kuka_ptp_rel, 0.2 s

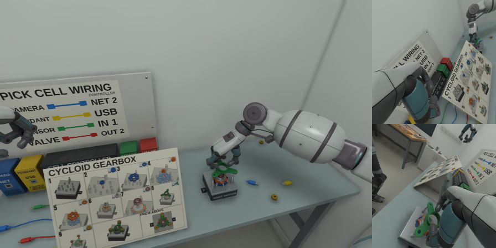R joints 31 68 -24 104 100 -73 -59, 545 -397 990, 1 0 -100, 22 98 0, 23, tips 24 28 134, 25 86 135, 9 55 79. L joints 109 63 -90 111 98 -59 -2, 643 218 1227, 0 0 -100, -65 76 0, 8, tips 24 -38 133, 26 -79 136, 9 -54 93. Torso joints 554. Base. Camera 129 -37 1553, 75 -35 -56, -42 -91 0

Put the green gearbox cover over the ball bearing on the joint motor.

R: PTP_REL {A1 -0.06, A2 -0.78, A3 -0.53, A4 -0.54, A5 -0.54, A6 -0.22, A7 -1.24}
R: GRIP(7.1)
L: PTP_REL {A1 -0.02, A2 0.10, A3 0.01, A4 0.04, A5 0.04, A6 0.02, A7 -0.06}
